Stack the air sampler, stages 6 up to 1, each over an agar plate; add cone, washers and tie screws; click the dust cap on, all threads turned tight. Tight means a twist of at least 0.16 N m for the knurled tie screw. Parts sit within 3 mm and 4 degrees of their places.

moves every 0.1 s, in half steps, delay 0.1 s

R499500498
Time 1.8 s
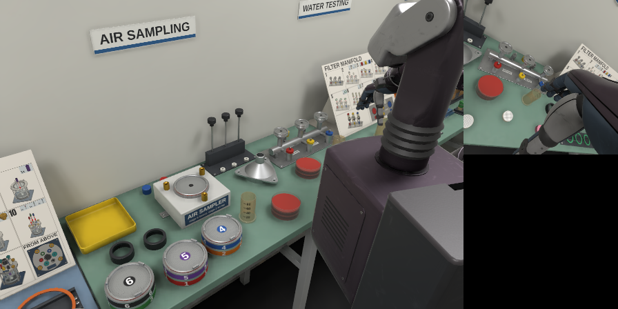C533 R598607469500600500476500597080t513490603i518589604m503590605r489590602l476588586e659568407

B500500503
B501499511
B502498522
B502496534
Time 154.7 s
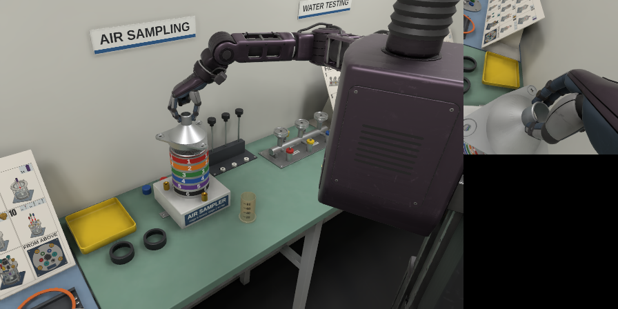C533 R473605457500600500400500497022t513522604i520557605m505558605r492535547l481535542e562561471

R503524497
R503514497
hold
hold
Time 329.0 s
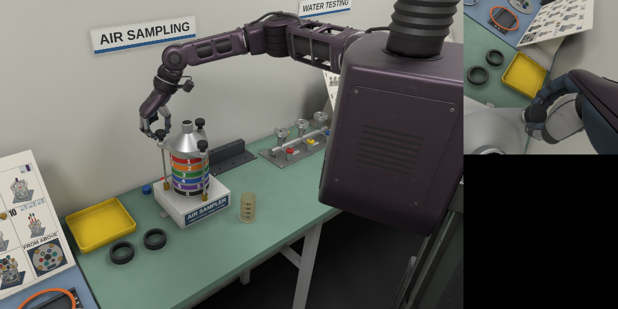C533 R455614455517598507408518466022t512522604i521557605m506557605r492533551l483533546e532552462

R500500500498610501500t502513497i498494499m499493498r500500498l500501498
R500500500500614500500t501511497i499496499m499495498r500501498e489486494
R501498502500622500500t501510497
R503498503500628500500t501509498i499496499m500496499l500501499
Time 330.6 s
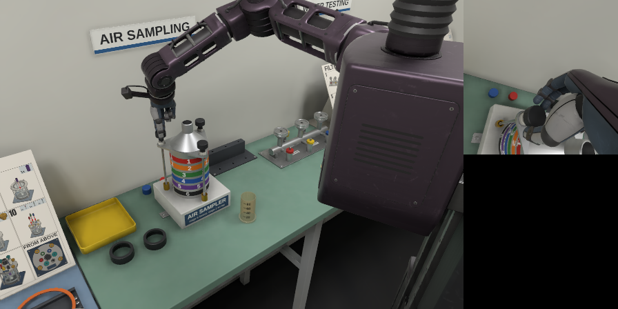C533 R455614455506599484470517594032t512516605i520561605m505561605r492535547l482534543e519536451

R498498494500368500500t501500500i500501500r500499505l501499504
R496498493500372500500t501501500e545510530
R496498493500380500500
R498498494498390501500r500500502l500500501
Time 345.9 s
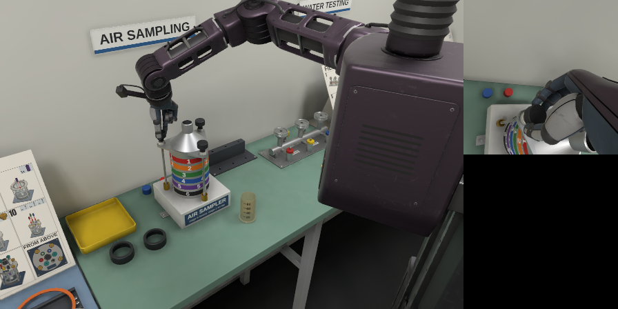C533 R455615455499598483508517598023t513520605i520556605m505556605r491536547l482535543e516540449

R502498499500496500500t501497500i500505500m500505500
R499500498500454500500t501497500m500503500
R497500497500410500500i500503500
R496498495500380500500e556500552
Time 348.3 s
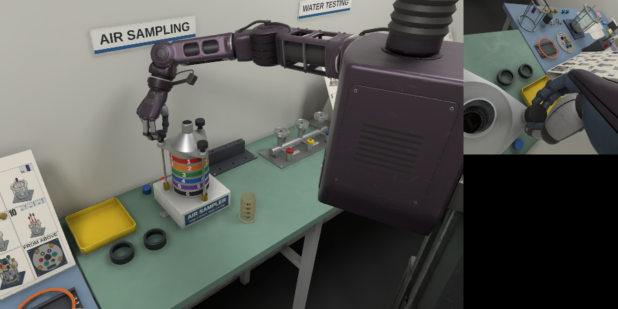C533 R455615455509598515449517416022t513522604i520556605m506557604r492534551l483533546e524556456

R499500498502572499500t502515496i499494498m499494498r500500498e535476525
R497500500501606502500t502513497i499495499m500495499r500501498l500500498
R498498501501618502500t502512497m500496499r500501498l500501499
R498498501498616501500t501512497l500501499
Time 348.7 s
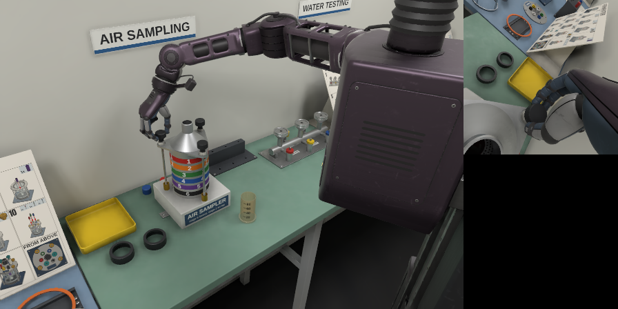C533 R455615455516598510414518452022t513522604i520557605m505557605r492534549l482533544e530552461

R498500501498610501500t501511497r500501499e504452502
R498500501498610501500t501510498i499495499m500496499l500501499e497468497
R500498503500614500500m500497499
R500498503500624500500i499496499r500501499
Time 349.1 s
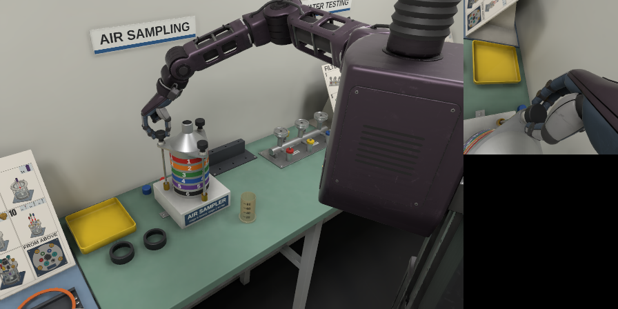C533 R455615455517598496404518523022t513521604i520557605m505557605r492535547l482535543e532544462

R503500503501630502500t501510498
R501500502501634502500e447494463
R503500500500634500500e440492454
R504500499500634500500t502509498m500499500e429478439
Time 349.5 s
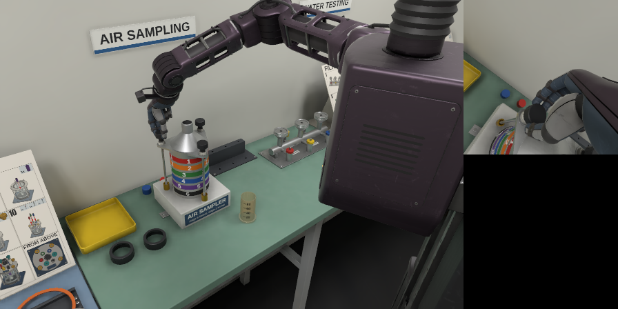C533 R455615455508598485455517588022t512521605i520556605m505556604r492536547l482535543e526543458

R504500499500616500500t502505499i500498500e438478440
R503498500502580499500t500501500i500499500m500499500
Rt500498500i500502500m500502500
R502498499500502500500t501497500i500505500m500504500
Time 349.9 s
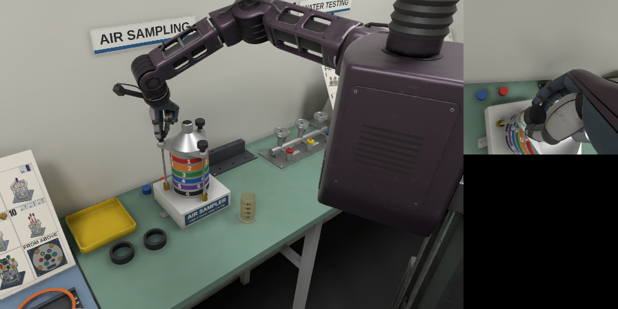C533 R455615455497599484519517597024t511519605i520556605m505556605r492536547l482535543e515539448

R502498499500466500500t501497500i500505500m500505500
R499498498500420500500m500503500e532480528
R496498495500386500500m500501500e549490545
R498498494500370500500
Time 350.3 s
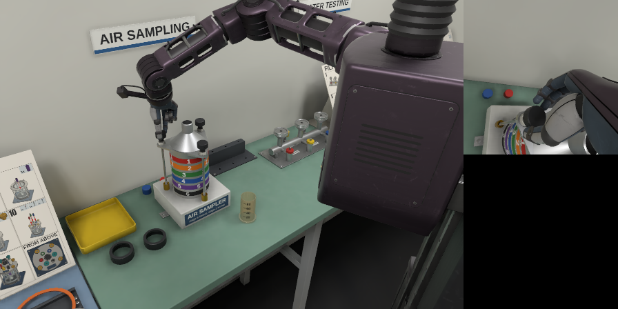C533 R455615456503599483487517598032t512516605i520561605m505561605r492536547l482535543e517538450

R498498494499370498500r500499501l500500501
R498500494499368498500m500501500r500498505l500498505
R496500493500372500500r500499504l500499504
R499500493498384501500i500501500r500499503l501498503
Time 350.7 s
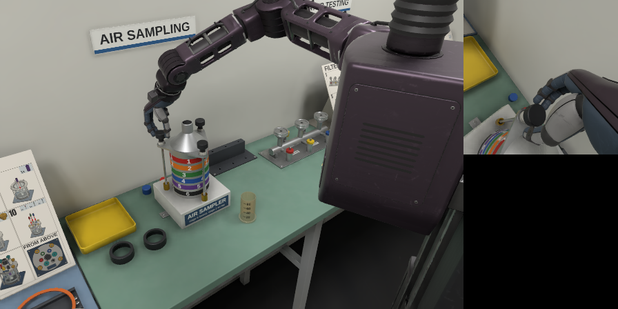C533 R455615455516598491416518552032t512516605i520561605m505561605r492535550l482534545e527539458

R500498494498390501500r500500502l501499502
R500498494498394501500l501499502
R500498494500394500500r500500502
R502500496500388500500l500500501
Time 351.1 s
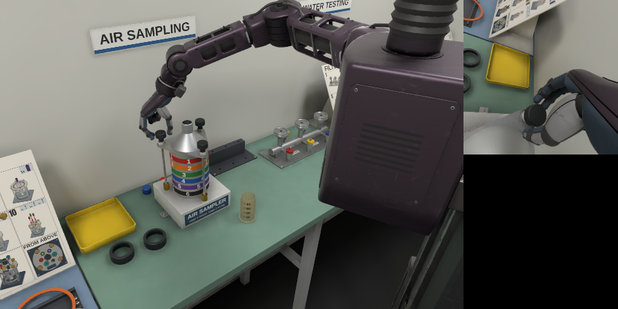C533 R455615455518598503403518481033t512516605i520562605m505562605r492534552l482532548e532545462

R503500495500380500500r500500502l500500501
R503500492500390500500t501507499i500495500m500496500r500500502l500500501
R502498493501422502500
R502498496501460502500t501505500i500495500m500496501
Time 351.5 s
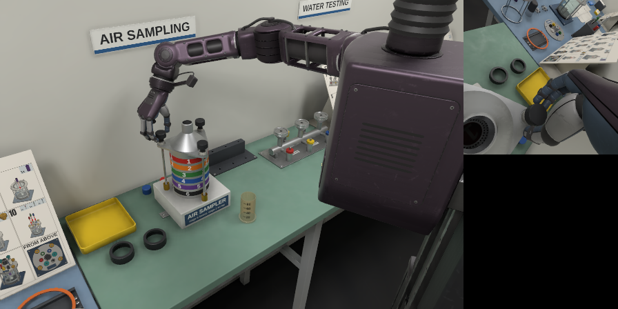C533 R455615454511598514441518421028t512519604i520560605m505560605r492534555l482532549e527555458

R503498497500484500500t500502500i499500500m500501500
Rt501509498i499497499m500498499r500500499l500501499
Rt501516495i499494498m500494497r500500497l500500498
Rt502519494i499491498m500492497l501500498
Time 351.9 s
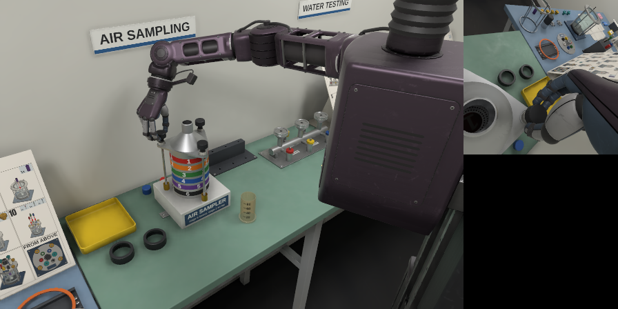C533 R455615455509598515451517415023t513522604i519558605m505558605r492534555l482533549e524556456

R499498496501502502500l501500498
R499498496501510502500t501519494i499490498m500491498r500500498l501501498
R499498496501522502500m500492498r500500498l500500498e510492512
R499500498502560499500i499491498r500500498l500500498
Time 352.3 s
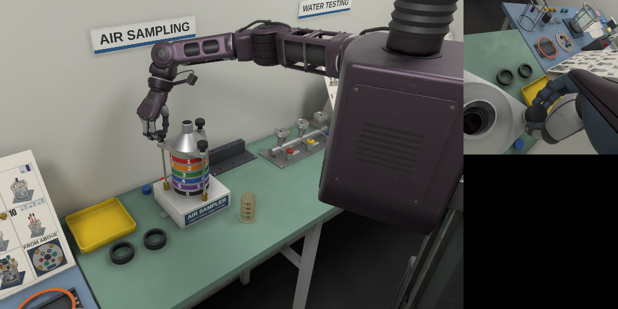C533 R455615455509598515447517417021t512522604i520556605m505557604r492534551l483533546e524556457

R497500500502598499500t502517495i499493498m500494498r499500498l500500498e542464530
R497498503500618500500t502514496i499495498m499496498r499500498
R498498501500616503500t501511497i499496499m499497499r500500498
R498500501500612503500t501510498i499496499r500501498l500501499
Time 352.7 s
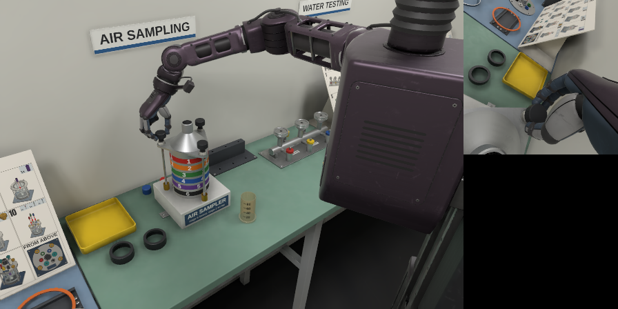C533 R455615455517598507409518464022t513522604i520557605m505557604r491534549l482533544e531550461

R498498501498608501500t501511497
R500500503500608500500t501512497i499494499m500496499e493490495
R500500503500618500500r500501499l500501499
R501498504501628502500t501514496i499493498m500494498
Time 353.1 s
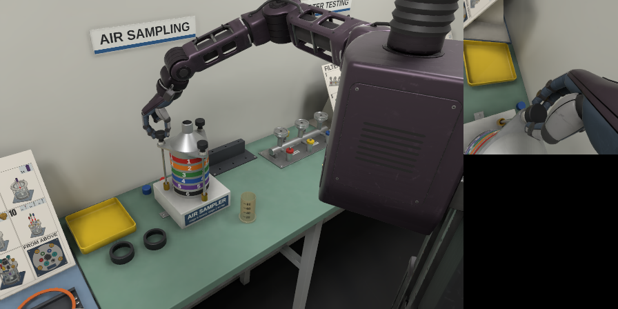C533 R455615455517598494408518534022t513522604i520557605m505557605r492535548l482534543e532543462

R503498503501632502500r500501499
R503500503500632500500e444492459
R504500502500632500500t501513497i499494499m500496499e432480445
R506498500500628500500t501510498i499496500m500497500e430472437
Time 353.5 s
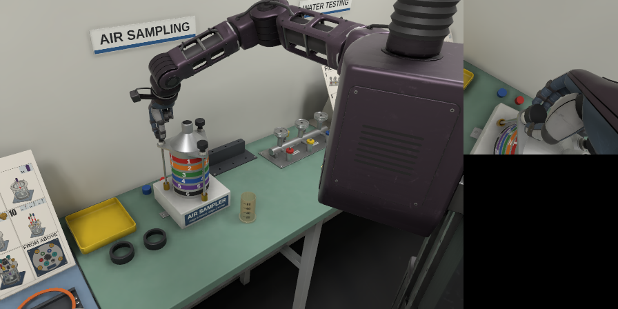C533 R455615455506598483467518593021t513521604i520556605m505556604r492536547l482535543e524544457

R506498500502596499500t500504499i500499500m500499500e446480446
R503498500502554499500t500499500i500502500m500501500e469484464
R503498500500512500500t500498500i500504500m500504500
R502498499500482500500t501498500i500505500m500505500
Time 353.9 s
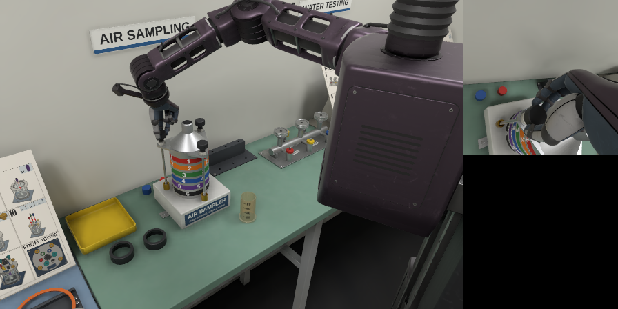C533 R455615455497599484521517596025t512519605i520557605m505556605r492536547l482535543e514539447

R499500498500438500500i500503500m500503500
R497500497500398500500
R498498494500374500500e564510559
R498496494500368500500
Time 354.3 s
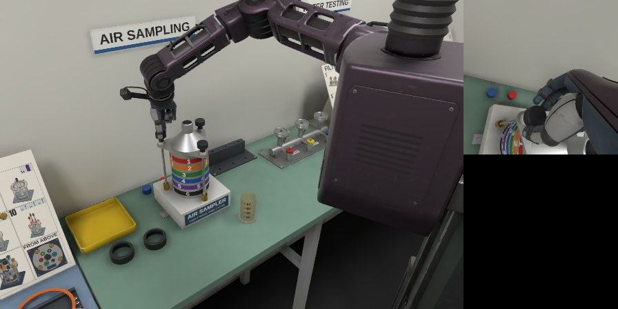C533 R455615456505599484475517595031t513517605i520560605m505560605r492536547l482535543e518537451

R498498494500366500500t500499500r500500501l500500501
R496500493500368500500i500501500m500501500r500499503l500499503
R498498491500378500500r500498506l500498505
R498498494500388500500i500501500m500502501r500499504l500499503
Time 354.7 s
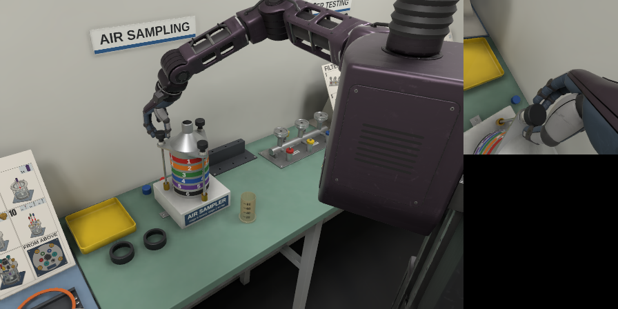C533 R455615455517598494410518540032t513516605i520561605m505561605r492535549l482534544e529541460

R500498494498394501500i500501500
R500498494498392501500r500500502l500500501
R502498496500388500500
R503500495502378499500
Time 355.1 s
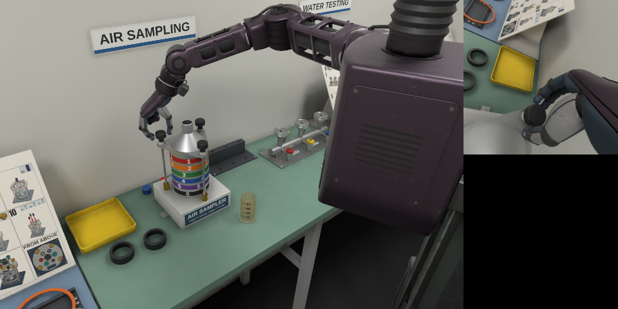C533 R455615455517598505406518471033t513516605i520562605m505562606r492534553l481533547e532548462

R503500492500380500500t500506500i500495500m501494500r500500502l501499503
R503500492498410501500
R503500495501448502500i500495500
R503498497501478502500t500504499i500499500m500499499
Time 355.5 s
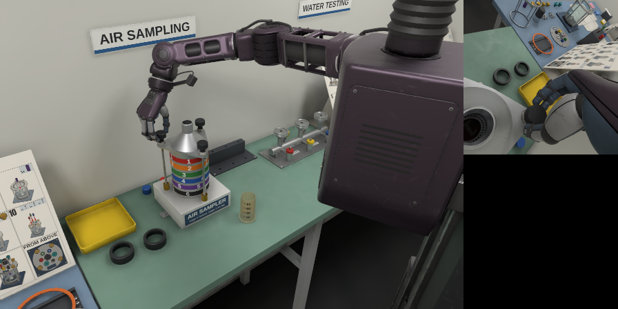C533 R455615454510599514445517418025t513520605i520558605m506557606r492534555l482532550e525556457

Rt500511497i499496499m499495498r500500498l500501498
Rt501518495i499493498m499492497l501500498
Ri499492498m499492497r500500498l501500498
Rt501517495i499491497m500490496r500500498l501500498
R499498496502506499500t501516496i499492498m500491497r500500498
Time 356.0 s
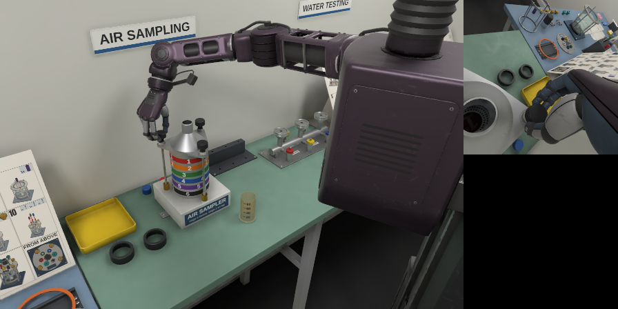C533 R455615455509599515450517415022t513522604i520557605m505557605r492534553l483533548e524556456

R500498497502516499500t501515496i499493498m500492497r500500498l500500498
R499498498502548499500t501514496i499494499m500493498r500500498l500500498e524486519
R498498501501590502500t501513496i499495499m500494498r500500498
R498498501501616502500t500511497i499496499m500495498r500500498l500500498e547460533
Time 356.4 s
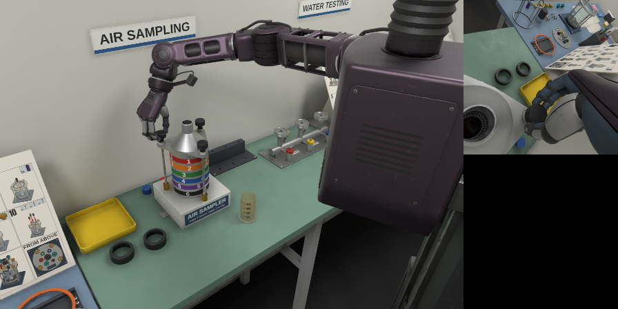C533 R455615454511598514440518422021t513522604i520556605m505556605r492534551l483533546e526556458

R498498501500616503500t499509498i499496499m500496499r500500498
R498498501498612501500t499508498l500501499e512450508
R500498503498610501500r499501498l500501499
R500500503500610500500e495486497
